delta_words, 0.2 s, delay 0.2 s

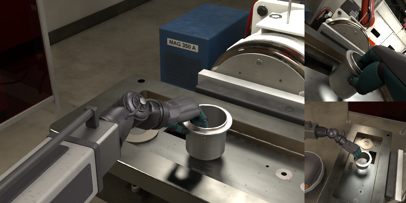R 67 604 888, 33 90 28, 70 -43 57, 1, tips 17 40 121, 20 61 122, 5 51 122, -12 54 119, -27 69 107. Camera 704, -2 51 86, 100 4 0

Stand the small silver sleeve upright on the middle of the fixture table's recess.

R left 5 down 20 near 2 tipright 1 close 1t499529483i500488497m500494497r500497499l500499500
